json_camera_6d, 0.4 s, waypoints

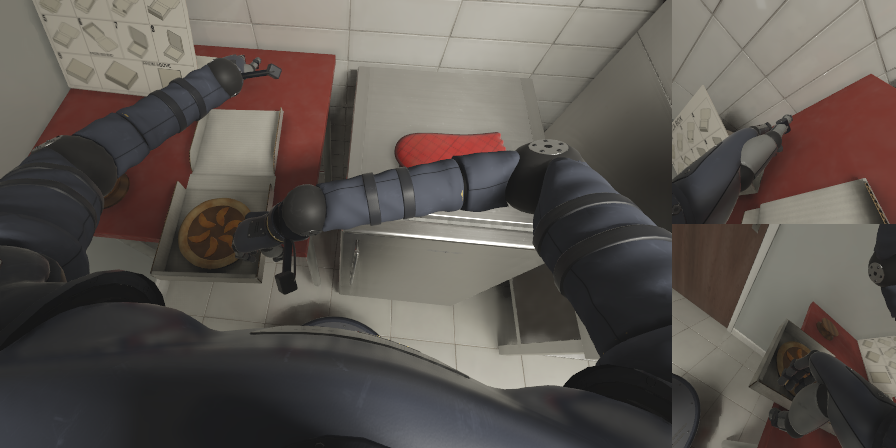R -145 65 607, 0 41 91, -100 -8 4, 33, tips 15 23 125, 21 71 125, 4 71 125, -13 72 122, -27 74 109. L -243 -361 808, -6 17 98, 21 97 -15, 0, tips 64 -96 80, 23 -80 105, 5 -84 111, -13 -79 106, -31 -69 91. Base. Head 11 66. Camera 1525, 0 -41 -91
{"right": {"position": [-0.145, 0.065, 0.607], "rotation": [-0.092, 0.909, -0.408, -0.996, -0.083, 0.041], "gripper": 0.033, "thumb": [0.015, 0.023, 0.125], "index": [0.021, 0.071, 0.125], "middle": [0.004, 0.071, 0.125], "ring": [-0.013, 0.072, 0.122], "little": [-0.027, 0.074, 0.109]}, "left": {"position": [-0.243, -0.361, 0.808], "rotation": [0.975, -0.200, 0.094, 0.212, 0.966, -0.149], "gripper": 0.000, "thumb": [0.064, -0.096, 0.080], "index": [0.023, -0.080, 0.105], "middle": [0.005, -0.084, 0.111], "ring": [-0.013, -0.079, 0.106], "little": [-0.031, -0.069, 0.091]}, "base": [0.000, 0.000, 0.000], "head": [0.185, 1.150]}

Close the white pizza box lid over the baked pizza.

{"right": {"position": [-0.167, 0.072, 0.611], "rotation": [-0.038, 0.912, -0.408, -0.999, -0.036, 0.013], "gripper": 0.033, "thumb": [0.015, 0.023, 0.125], "index": [0.021, 0.071, 0.125], "middle": [0.004, 0.072, 0.125], "ring": [-0.013, 0.071, 0.122], "little": [-0.027, 0.074, 0.109]}, "left": {"position": [-0.243, -0.361, 0.808], "rotation": [0.975, -0.200, 0.093, 0.212, 0.966, -0.149], "gripper": 0.000, "thumb": [0.064, -0.096, 0.080], "index": [0.023, -0.080, 0.105], "middle": [0.005, -0.084, 0.111], "ring": [-0.013, -0.078, 0.106], "little": [-0.032, -0.070, 0.091]}, "base": [0.000, 0.000, 0.000], "head": [0.186, 1.150]}
